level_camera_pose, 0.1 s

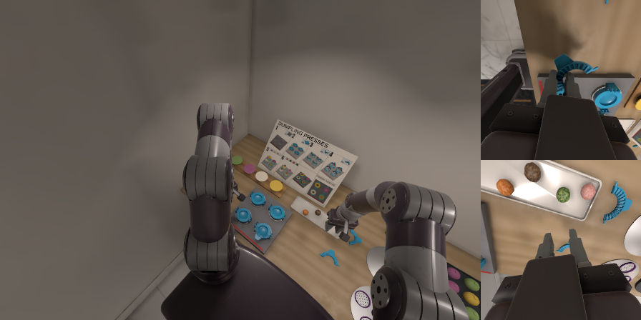R 391 792 300, -1 100 0, 98 1 -22, 30. L -62 794 431, 0 100 1, 77 0 64, 17. Base. Camera 880, 0 76 65, 100 0 0
R598698325499600500598501478030 L485698358500600501577500564017 B500500500

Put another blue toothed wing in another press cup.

R613698327500600500600500505030 L493699350500600500544500590008
